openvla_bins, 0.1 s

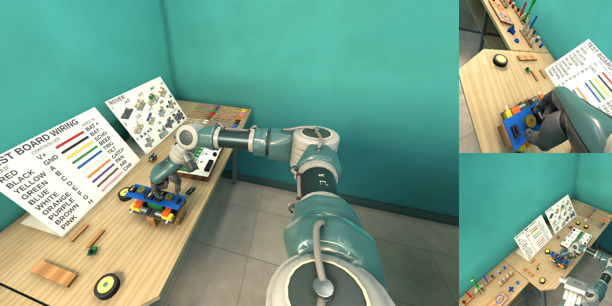R -200 134 653, 1 80 60, -96 17 -21, 19, tips 15 23 124, 15 71 126, 6 44 74, -10 40 66, -21 39 59. Base. Head -53 37. Camera 1381, 0 -80 -60

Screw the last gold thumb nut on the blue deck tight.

128 128 128 128 96 104 49 128 128 128 128 128 128 128 128 128 128 128 128 128 128 128 128 128 128 128 128
